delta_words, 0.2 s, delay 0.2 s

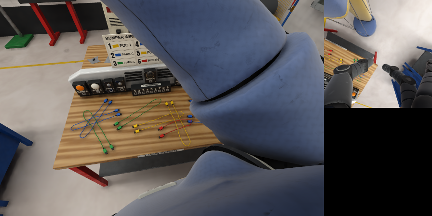R -438 301 -50, 0 100 1, -83 1 -56, 76, tips 0 -24 177, 15 126 156, -15 23 179. Base. Head -30 53. Camera 1750, 0 80 61, 100 0 0

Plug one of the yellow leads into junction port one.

R right 38 down 67 away 75 tipaway 1 ccw 13 tipleft 1 open 1t500500500i500500500m500500500 B500500500
